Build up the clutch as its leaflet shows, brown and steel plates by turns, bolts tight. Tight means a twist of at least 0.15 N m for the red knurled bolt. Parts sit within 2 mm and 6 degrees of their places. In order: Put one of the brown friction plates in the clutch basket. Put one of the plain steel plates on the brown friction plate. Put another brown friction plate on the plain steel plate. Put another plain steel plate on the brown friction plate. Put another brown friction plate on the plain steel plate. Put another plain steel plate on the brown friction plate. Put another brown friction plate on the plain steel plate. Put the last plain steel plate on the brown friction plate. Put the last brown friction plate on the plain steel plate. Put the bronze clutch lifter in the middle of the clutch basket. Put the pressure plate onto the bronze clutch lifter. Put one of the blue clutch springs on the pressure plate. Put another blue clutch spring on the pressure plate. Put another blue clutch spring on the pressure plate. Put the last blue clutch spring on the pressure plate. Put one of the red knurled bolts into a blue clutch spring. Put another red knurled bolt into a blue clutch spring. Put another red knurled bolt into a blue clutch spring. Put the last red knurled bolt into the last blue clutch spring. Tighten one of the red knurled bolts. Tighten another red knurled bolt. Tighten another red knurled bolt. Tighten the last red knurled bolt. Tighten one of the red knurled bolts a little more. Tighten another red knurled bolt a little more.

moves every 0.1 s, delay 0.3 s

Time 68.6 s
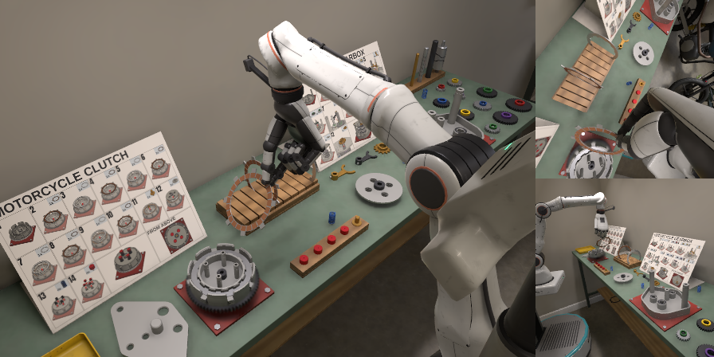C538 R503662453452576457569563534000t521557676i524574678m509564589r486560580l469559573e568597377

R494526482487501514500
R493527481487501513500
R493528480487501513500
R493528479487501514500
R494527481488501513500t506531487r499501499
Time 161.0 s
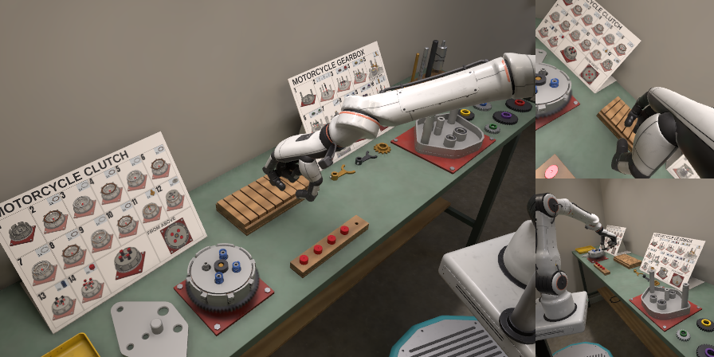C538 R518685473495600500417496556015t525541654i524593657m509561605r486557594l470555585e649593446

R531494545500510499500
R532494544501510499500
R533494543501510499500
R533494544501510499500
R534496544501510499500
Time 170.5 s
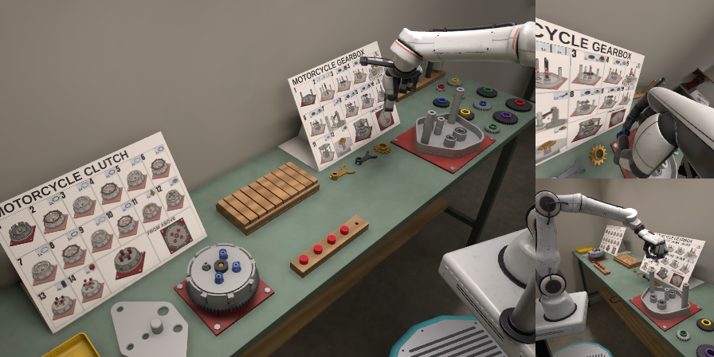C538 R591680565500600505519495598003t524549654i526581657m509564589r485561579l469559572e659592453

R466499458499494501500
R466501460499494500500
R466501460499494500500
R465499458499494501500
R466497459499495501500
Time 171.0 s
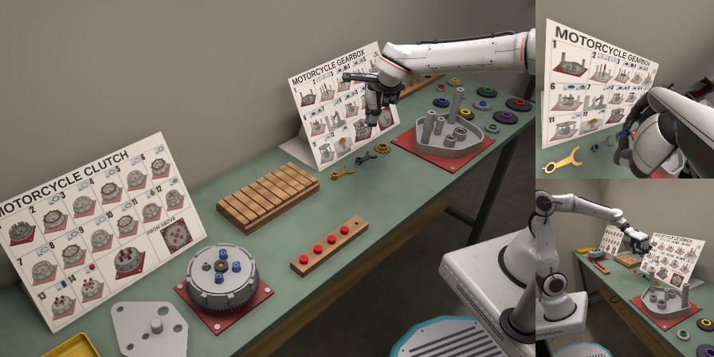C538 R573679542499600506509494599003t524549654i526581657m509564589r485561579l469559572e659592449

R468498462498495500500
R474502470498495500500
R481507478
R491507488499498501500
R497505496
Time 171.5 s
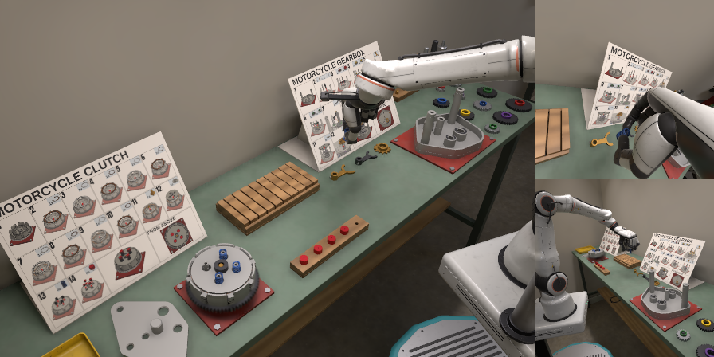C538 R555678521499600506499494600003t524549654i526581657m509564589r485561579l469559572e654592449

R500502500
hold
hold
hold
hold
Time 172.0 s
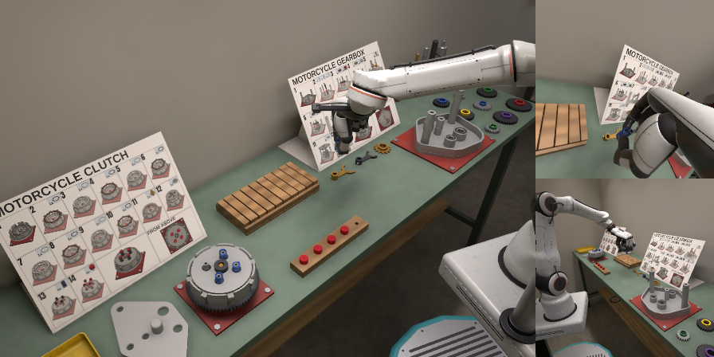C538 R551681517499600505497495600003t524549654i526581657m509564589r485561579l469559572e653592449

hold
R502499501
hold
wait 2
B499501500
B497506500
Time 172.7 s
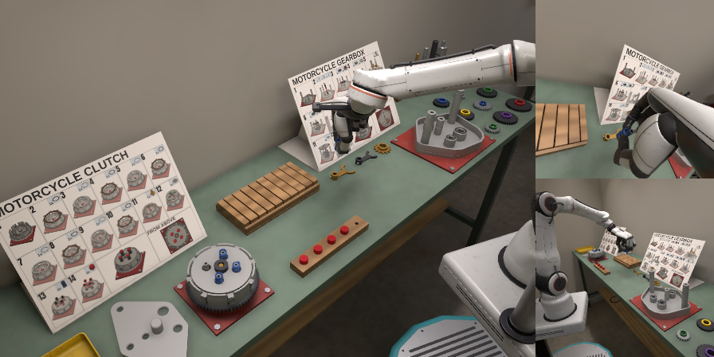C538 R551681517499600505496495600003t524549654i526581657m509564589r485561579l469559572e653592449

B493514500
B489522500
B485529500
B481536500
B478542500
B475547500
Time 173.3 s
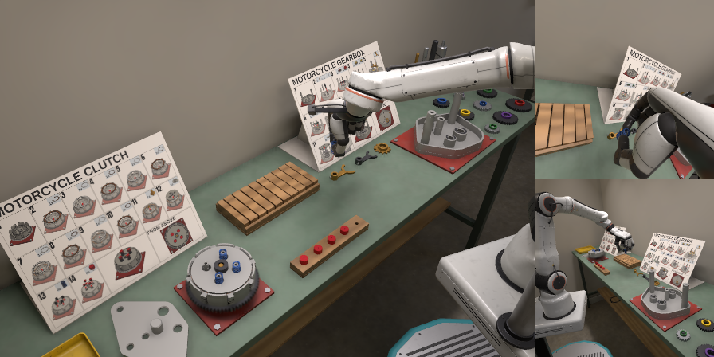C538 R546681511499600505496495600003t524549654i526581657m509564589r485561579l469559572e646592441

B473552499
B471556499
B469559500
B468560500
B467562500
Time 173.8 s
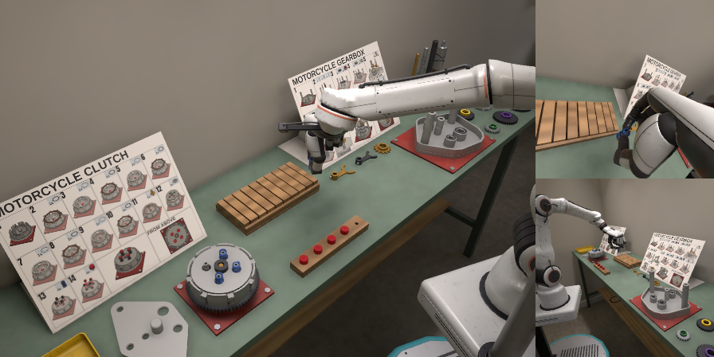C538 R529681493499600505497495600003t524549654i526581657m509564589r485561579l469559572e631592425

B467563500
B468562500
B469559500
B470557500
B471554500
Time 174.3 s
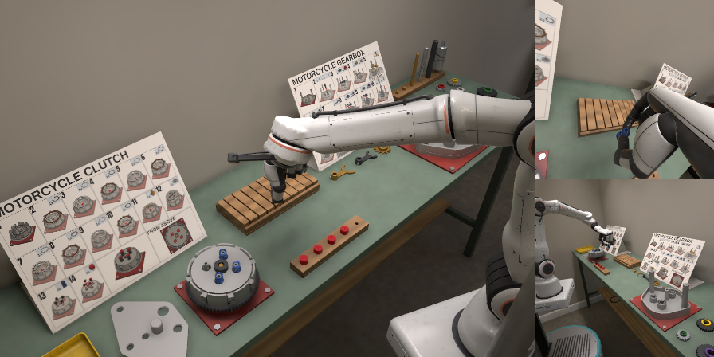C538 R503681465499600505497495600003t524549654i526581657m509564589r485561579l469559572e606592397

Ri502492496 B474551500
B476546499
B479540499
B482534500
B486527500
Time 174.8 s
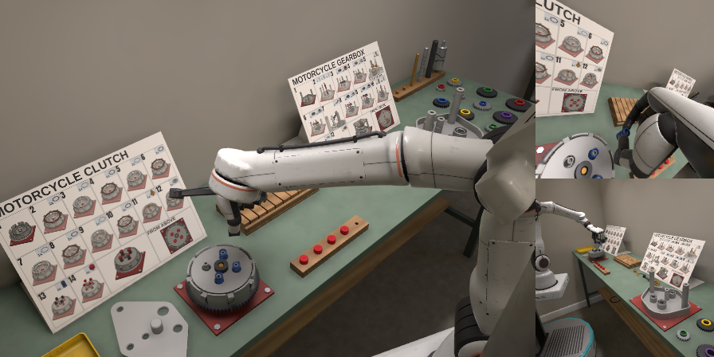C538 R478681438499600505497495600003t524549654i526581657m509564589r485561579l469559572e579592368

B490519500
B494512500
hold
hold
hold
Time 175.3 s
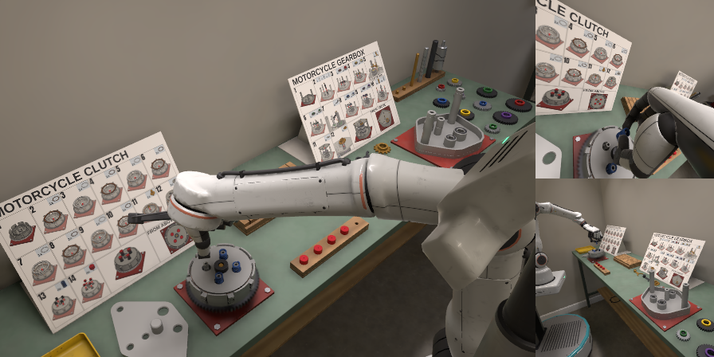C538 R467681425499600505497495600003t524548654i526581657m509564589r485561579l469559572e569592356

R502511500
R503522499
R503523500
R502517501
R502509500
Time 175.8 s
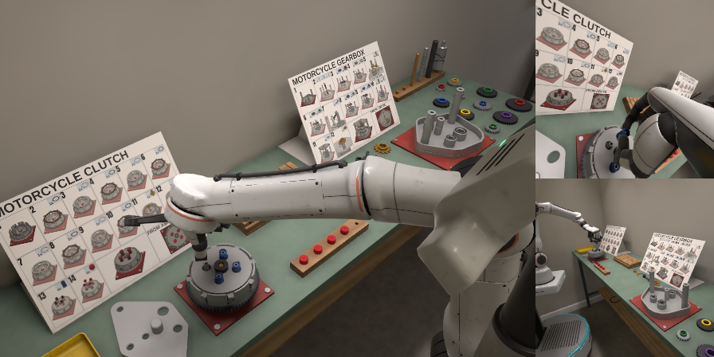C538 R467685425499600505497495600003t524548654i526581657m509564589r485561579l469559572e568593357

R502503500500500500500
R502499500
hold
hold
hold
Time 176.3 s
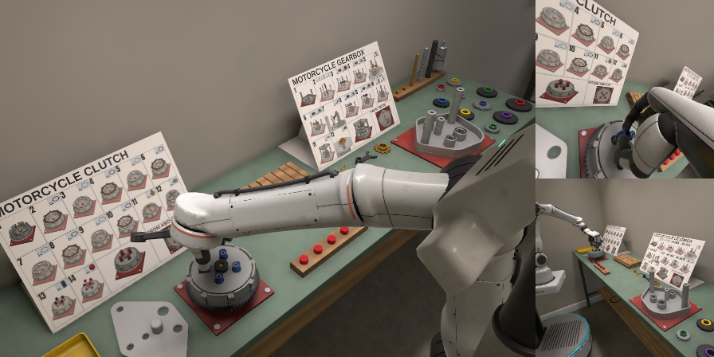C538 R467691425499600505497495600003t524548654i526581657m509564589r485561579l469559572e567593357

hold
R500499499
hold
R501499499
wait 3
R501508500
R502517500
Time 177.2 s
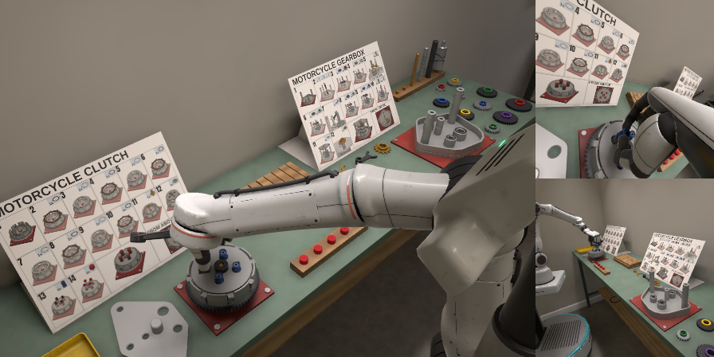C538 R467691425499600505497495600003t524548654i526581657m509564589r485561579l469559572e567593357

R502520500
R501516500t502506498
R500509500
R501503500
R501500500
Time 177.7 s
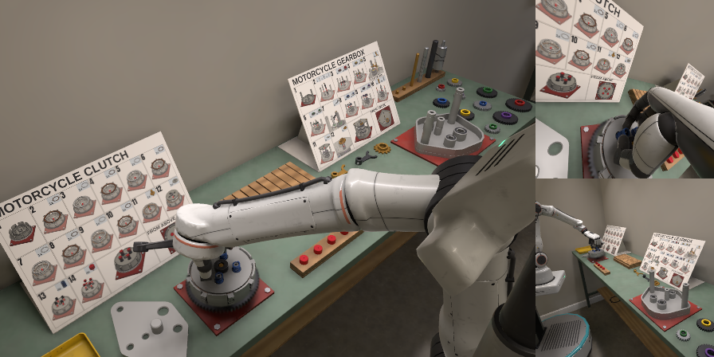C538 R467699425499600505497495600003t525548654i526581656m509564589r485561579l469559572e564593358

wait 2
R501500500t500503499i500496498
Rt500501500i500499500
Rt500499500i500501500
Rt500499500i500502500
R502498500t500498499i500502499
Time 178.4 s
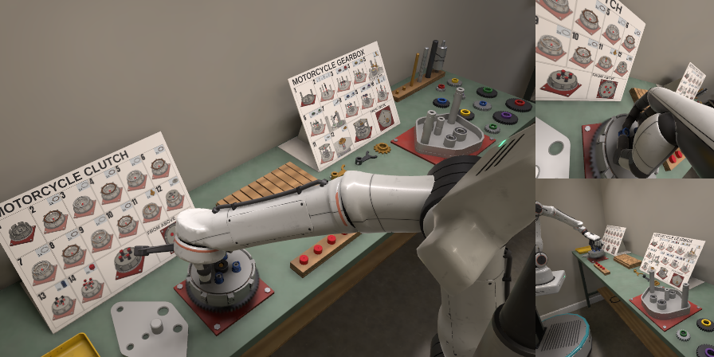C538 R467700425499600505497495600004t525548654i526581656m509564589r485561579l469559572e563594358

R502497500t500497499i500502499
R501494499t500492500i499509500m500498506r500500504l501498505
R501488499500499500500t499494500i498509500m500497510r500498505l500498504
R503478499500497500500m500498511r500497509l501498508
R506468500500493499500t499500500m500500509r500498507l500499505
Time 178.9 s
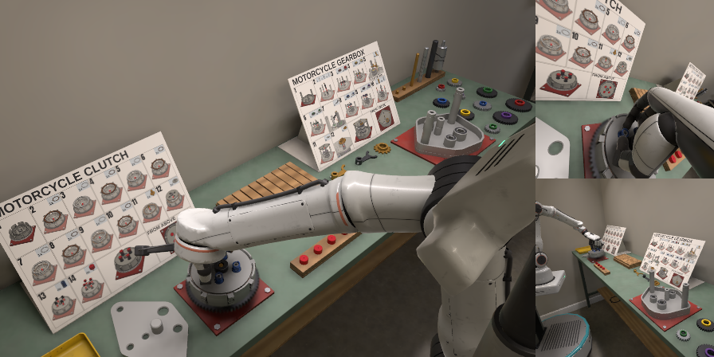C538 R468700425499600505497495600008t525545654i526584656m509564589r485561579l469559572e564594358

R510457502500488499500i500501500m500501506r500501505
R514451504500484500500r500500503l500500502
R519454505499482500500r500500503l501500502
R525462506499481499500l501500502
R532473509499481499500m500500501r500499502l501500502
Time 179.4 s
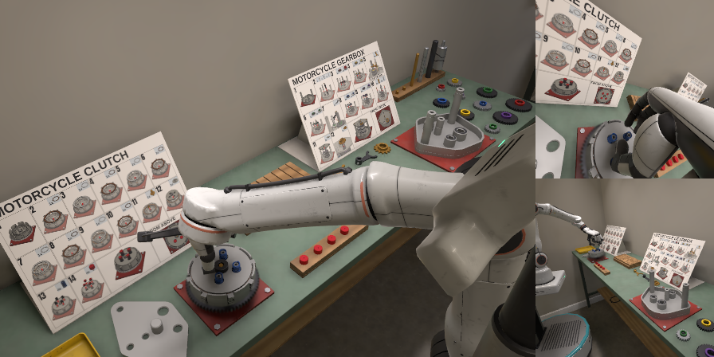C538 R469686425500600505486495599017t524539654i524593656m509562604r486558590l469556580e573592355

R538482511499482500500
R542490513500483500500l501499501
R544494514500484500500
R542498514499485500500
R537500513499486499500l500500501
